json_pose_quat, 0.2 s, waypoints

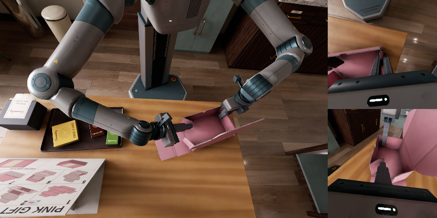R 554 -135 851, 6 86 -50, 100 -7 0, 0. L 565 60 835, 0 0 -100, 7 100 0, 9. Base. Camera 683 -393 1482, -36 26 -90, 40 91 11
{"right": {"position": [0.554, -0.135, 0.851], "rotation": [0.339, -0.635, -0.591, -0.365], "gripper": 0.000}, "left": {"position": [0.565, 0.060, 0.835], "rotation": [0.002, -0.037, -0.999, -0.001], "gripper": 0.009}, "base": [0.000, 0.000, 0.000]}

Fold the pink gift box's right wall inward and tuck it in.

{"right": {"position": [0.553, -0.133, 0.851], "rotation": [0.340, -0.635, -0.590, -0.366]}, "left": {"position": [0.564, 0.060, 0.829], "rotation": [0.003, -0.037, -0.999, -0.002], "gripper": 0.001}}
